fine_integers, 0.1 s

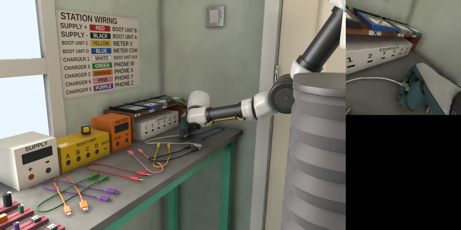R 554 -428 3, 30 -3 -95, 30 -94 13, 4, tips 19 33 106, 18 60 108, 7 44 68, -10 40 60, -21 40 54. Base. Camera 153 625 361, 37 -90 -23, -92 -38 0
55408,-42835,317,29833,4951,4499,385,1862,3287,10564,1812,5989,10759,671,4355,6782,-967,4016,6021,-2120,3969,5439,0,0,0

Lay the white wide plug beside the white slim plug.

55326,-42777,1916,29840,4956,4503,223,1762,3187,10563,1912,5689,10659,670,4355,6569,-967,4116,5721,-2120,4069,5239,0,15,-1
